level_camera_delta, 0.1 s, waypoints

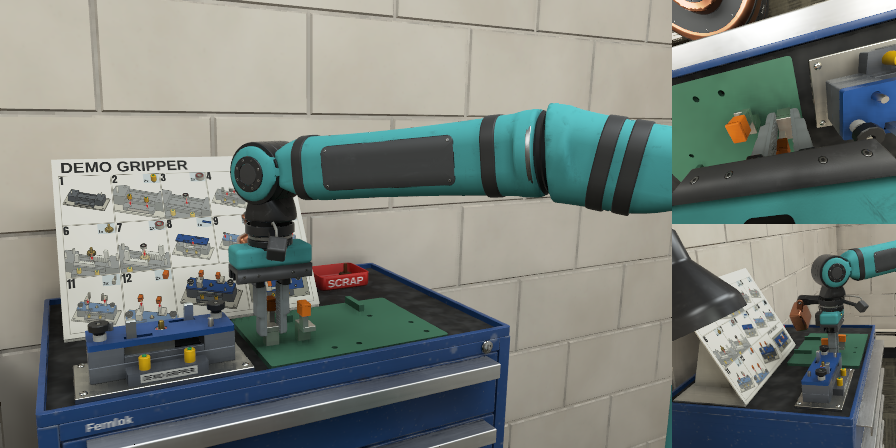R -91 293 793, 1 100 0, -90 0 -43, 19. Camera 323, 0 18 98, 100 -1 0

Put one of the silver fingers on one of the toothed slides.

R493443495500500500481
